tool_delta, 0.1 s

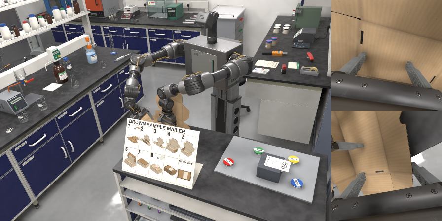R -230 1067 1505, 38 92 6, -68 33 -65, 110. L -79 1090 1461, 0 100 0, -69 0 72, 99. Base. Camera 1995, -5 54 84, 100 9 0

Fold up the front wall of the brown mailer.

R502496498496498499499 L500500507500499500501 B500500500
